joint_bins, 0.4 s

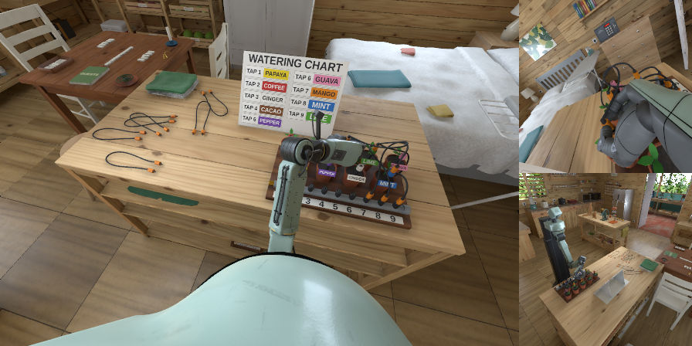R joints -2 18 119 -49 -86 111, 686 -146 959, 89 -18 -43, -23 -97 -8, 0, tips 20 44 128, 25 65 132, 8 54 75, -14 52 68. Torso joints 483. Base. Camera 102 18 1455, 59 15 -79, 25 -97 0

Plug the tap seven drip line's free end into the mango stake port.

128 127 127 128 129 129 0 128 128 128 128 128 128 128 128 128 128 128 128 128 128 128 128
